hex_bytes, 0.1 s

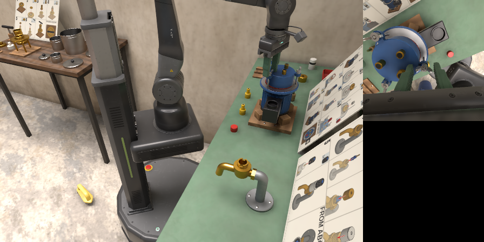R 279 471 865, 0 100 0, -73 0 -68, 39. Base. Camera 1459, -4 61 79, 100 6 0

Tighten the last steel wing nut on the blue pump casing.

80080080080080057CA55800800800
